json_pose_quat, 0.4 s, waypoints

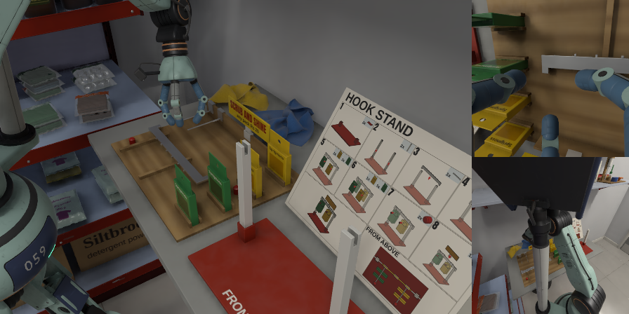R 272 350 163, 15 -39 -91, -18 89 -41, 52, tips 0 -34 147, 29 17 147, -29 17 147. Base. Camera 641 -471 672, -23 78 -58, 97 25 -4
{"arm": {"position": [0.272, 0.350, 0.163], "rotation": [0.054, -0.106, 0.972, -0.205], "gripper": 0.052, "thumb": [0.000, -0.034, 0.147], "index": [0.029, 0.017, 0.147], "middle": [-0.029, 0.017, 0.147]}, "base": [0.000, 0.000, 0.000]}

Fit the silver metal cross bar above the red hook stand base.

{"arm": {"position": [0.245, 0.380, 0.130], "rotation": [0.044, 0.096, 0.988, -0.115], "thumb": [0.000, -0.034, 0.146], "index": [0.030, 0.018, 0.147], "middle": [-0.030, 0.017, 0.147]}}
